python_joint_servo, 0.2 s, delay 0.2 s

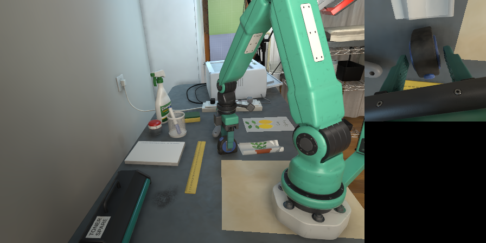R joints 10 18 129 34 107, 340 -57 49, 0 0 -100, -89 45 0, 57. Camera -189 483 490, 76 -50 -42, -58 -81 -9
arm.servo_j([0.167, 0.306, 2.245, 0.587, 1.867])
arm.gripper.move(0.057)

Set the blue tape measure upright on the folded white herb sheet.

arm.servo_j([0.167, 0.308, 2.242, 0.589, 1.867])
arm.gripper.move(0.000)
